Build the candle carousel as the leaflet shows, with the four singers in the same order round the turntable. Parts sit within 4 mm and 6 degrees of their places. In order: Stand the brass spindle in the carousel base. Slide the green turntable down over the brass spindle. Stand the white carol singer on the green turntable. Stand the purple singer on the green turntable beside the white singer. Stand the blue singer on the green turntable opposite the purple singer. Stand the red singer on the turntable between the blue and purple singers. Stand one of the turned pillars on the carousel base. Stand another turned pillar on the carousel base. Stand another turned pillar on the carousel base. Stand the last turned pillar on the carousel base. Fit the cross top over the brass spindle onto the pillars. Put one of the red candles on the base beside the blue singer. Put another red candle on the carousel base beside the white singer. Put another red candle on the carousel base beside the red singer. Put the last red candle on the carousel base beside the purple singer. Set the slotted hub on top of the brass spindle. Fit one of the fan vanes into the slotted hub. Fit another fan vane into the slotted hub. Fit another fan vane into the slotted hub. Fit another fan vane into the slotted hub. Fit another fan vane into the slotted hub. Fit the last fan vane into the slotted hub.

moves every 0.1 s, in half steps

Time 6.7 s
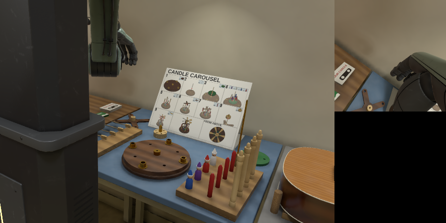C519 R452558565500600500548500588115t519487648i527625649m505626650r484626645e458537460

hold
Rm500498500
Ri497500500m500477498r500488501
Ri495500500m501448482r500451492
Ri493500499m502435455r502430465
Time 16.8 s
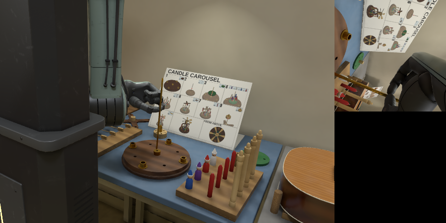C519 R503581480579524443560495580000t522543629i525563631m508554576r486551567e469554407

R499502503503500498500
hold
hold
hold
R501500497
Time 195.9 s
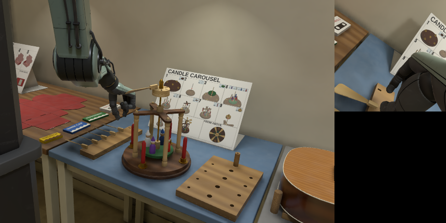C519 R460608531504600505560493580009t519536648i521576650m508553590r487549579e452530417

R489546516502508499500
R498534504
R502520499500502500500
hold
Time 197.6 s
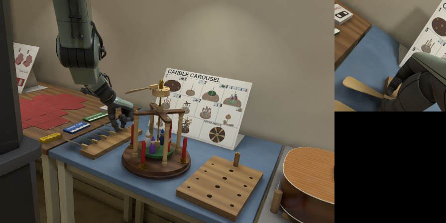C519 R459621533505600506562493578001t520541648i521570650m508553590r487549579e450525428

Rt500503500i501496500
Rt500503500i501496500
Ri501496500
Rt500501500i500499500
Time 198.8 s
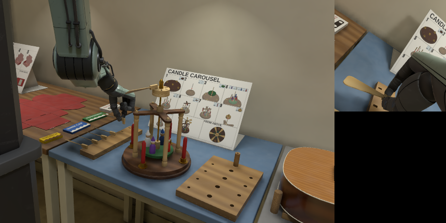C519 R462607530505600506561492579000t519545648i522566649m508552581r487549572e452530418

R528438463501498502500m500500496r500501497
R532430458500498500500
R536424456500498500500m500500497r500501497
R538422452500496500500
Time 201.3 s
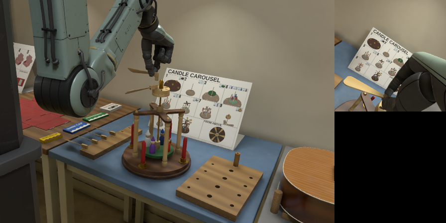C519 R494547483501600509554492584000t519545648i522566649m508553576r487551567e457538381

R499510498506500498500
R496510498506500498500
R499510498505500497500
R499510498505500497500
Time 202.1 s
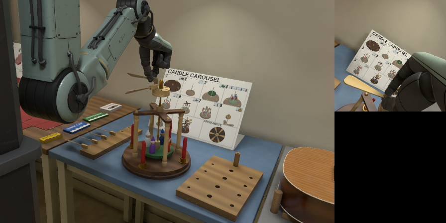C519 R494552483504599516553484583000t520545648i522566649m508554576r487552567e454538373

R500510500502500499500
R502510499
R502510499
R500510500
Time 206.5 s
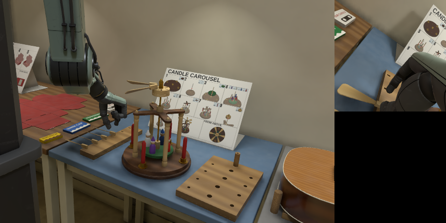C519 R453614522505600506562493578009t519536649i521576650m507553589r487548580e450532412

R499516498
R500532496
R498532497
R498526497t500503500i500498500
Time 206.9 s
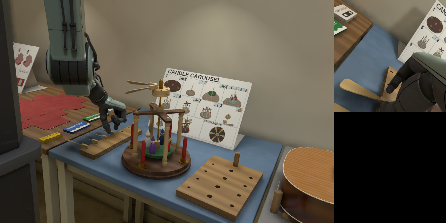C519 R453619522505600505562493578009t519536649i521576650m507553589r487548580e449532413

R499516498t500506500i500495500
Ri500494500
R500502500t500505500i500494500
Rt500505500i501494500
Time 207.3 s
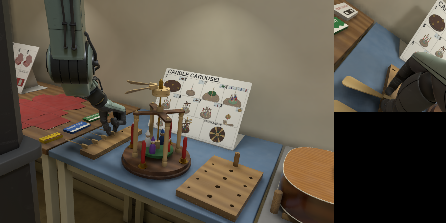C519 R453621521505600506562493578001t519541649i521571651m507553589r487548580e449531414

Ri501494500
Rt500505500i501494500
Rt501503499i501496499
Rt501509497i501491496m501500498r500500498
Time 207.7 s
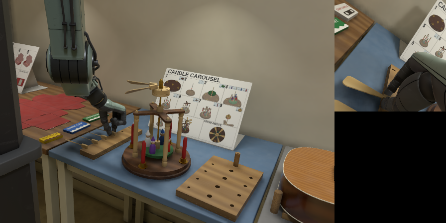C519 R453621521505600506562493578000t519543649i522567651m507553589r487548580e449531414

Rt502515495i502486494m501500496r500500496
Rt502516494i502485494
R500496500t502516494m500500496r500500496
R502490499t502516495m500500496r500500497
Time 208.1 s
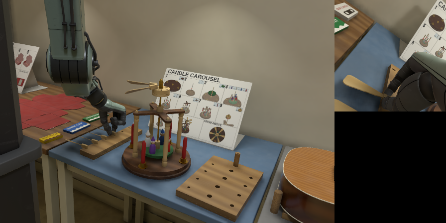C519 R453621521505600506562493578000t519545648i522566650m508553585r487548576e449531414

R502480499t502515495i503485494m500500496r500500497
R503470501m500500496r500500497
R507458500500504500500
R515448497500508500500m500500496r500501497
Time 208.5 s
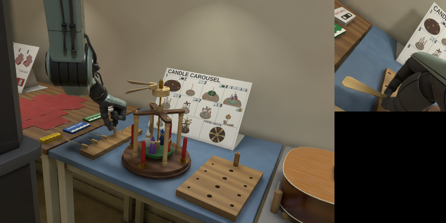C519 R453615521505600506563492577000t519545648i523566650m508553580r487549572e450532411

R534434495500516500500
R555420493500524500500m500501497r500501497
R570412491501530502500
R577410486501534502500m500501498r500501498
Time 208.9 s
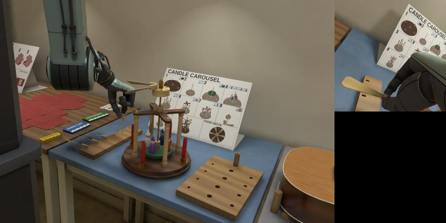C519 R464598520505600506575492566000t519545648i523566650m508554577r487550569e452534407

R576412482500536500500
R575414480500538500500
R580414480500540500500t503515495r500501499
R584414479498540501500
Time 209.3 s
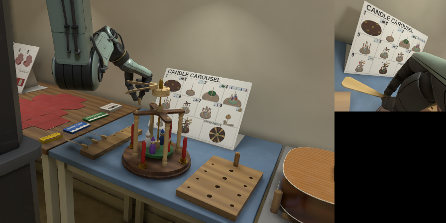C519 R479581516505600506589493545000t519545648i523566650m508554575r487551568e455533409

R586414478498540501500
R583412478500538500500
R579418478499536498500
R572426482499534498500
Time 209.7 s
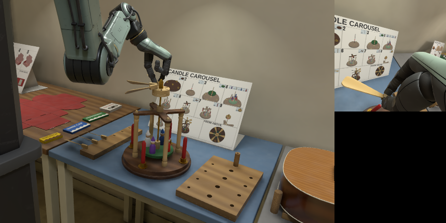C519 R500559510505600505599494515000t519545648i523566650m508554575r487551567e460530417

R561438484499530498500
R549452488500524500500
R538464492502518499500
R527474494499512498500
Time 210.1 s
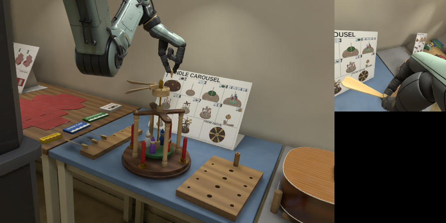C519 R511548508506600505600494496000t519545648i523566650m508554575r487551567e464527423

R512486497499506498500
hold
hold
hold
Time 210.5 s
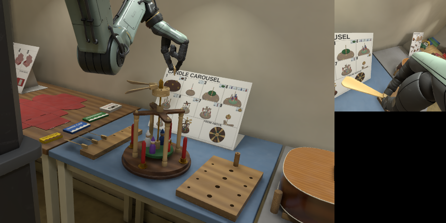C519 R513547507507600505600494493000t519545648i523566650m508554575r487551567e464526424

B499500500
B491500500
B478500500
B466500500
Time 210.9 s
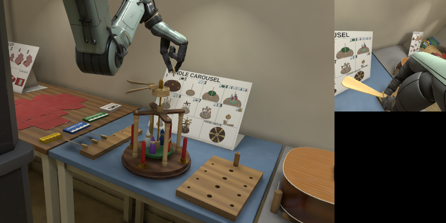C519 R511547505507600504600494493000t519545648i523566650m508554575r487551567e462526420

B459500500
B459500500
B468500500
B482500500
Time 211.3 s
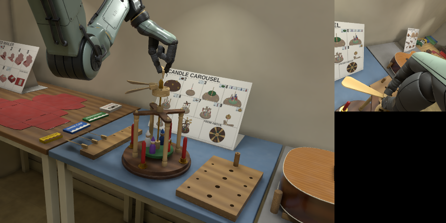C519 R502546487507600505600493493000t519545648i523566650m508554575r487551567e454526406

Rt504516495
hold
hold
hold
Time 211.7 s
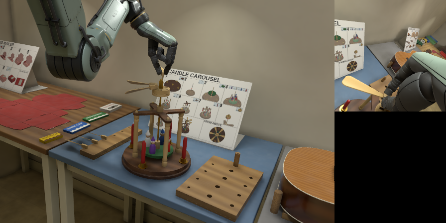C519 R502547488507600505600493493000t520545648i523566650m508554575r487551567e453526405

hold
hold
hold
hold
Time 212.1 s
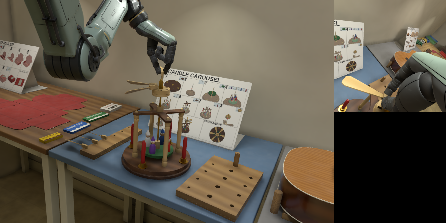C519 R502546487507600505600493493000t520545648i523566650m508554575r487551567e453526405

R501504502
R499506498
R497508499
R498510501501500497500
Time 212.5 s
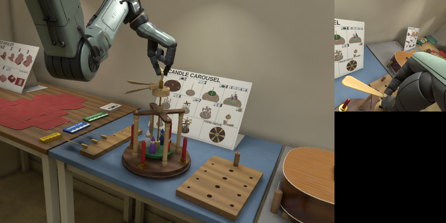C519 R502548488507600505600493493000t520545648i523566650m508554575r487551567e453527404

R499512503
R499512503
R498512501500502500500
R497512499
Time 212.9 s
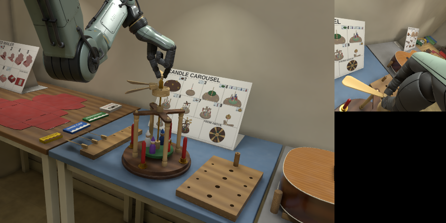C519 R502551488508600505599492493000t520545648i523566650m508554575r487551567e453527404

R498510501501500497500
R498510501
R498510501
R500510500500502500500
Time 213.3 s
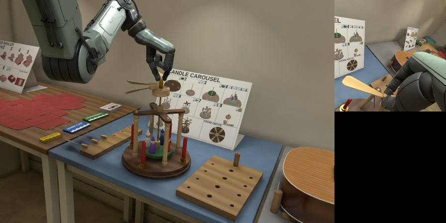C519 R501553489509599505599491493000t520545648i523566650m508554575r487551567e452527403

R500510500
R500510500
R499498498
hold
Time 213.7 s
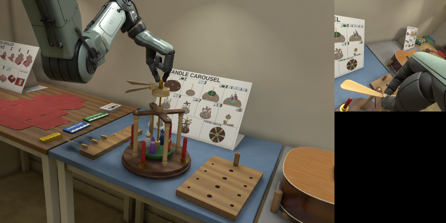C519 R501553488510599505599491492000t520545648i523566650m508554575r487551567e452527403

hold
hold
hold
hold
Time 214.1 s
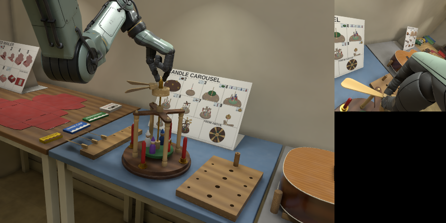C519 R501553488509599505599491492000t520545649i523566650m508554575r487551567e452527403

R502488499
R502474499
R500470500
R498474501
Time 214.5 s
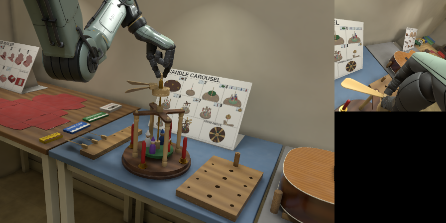C519 R501549488509599505599491492000t520545649i523566650m508554575r487551567e452527404

R500486500
R500496500
hold
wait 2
R500504500
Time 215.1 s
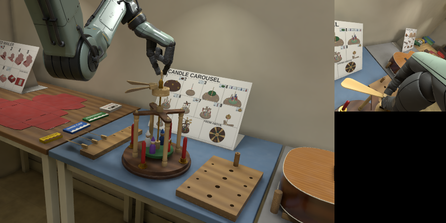C519 R501547488509599505599491492000t520545649i523566650m508554575r487551567e452526405

R499508498503498501500
R499510498506498501500
R499510498
R499512498503500501500
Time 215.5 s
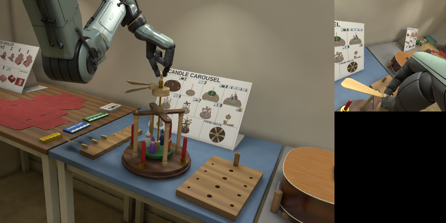C519 R501549488509599507599492492000t520545649i523566650m508554575r487551567e452527403

R499512498504500500500t505516495i502486495
R499510498504500500500
R499510498506500501500
R499510498
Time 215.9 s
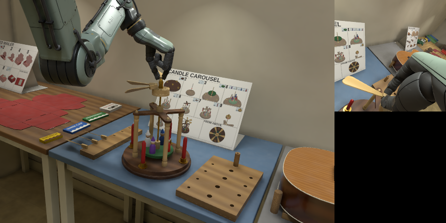C519 R501552488509599511599492492000t521545649i523567650m508554575r487551567e452529400

R502510499
R500510500500498500500
R500510500
R500508500
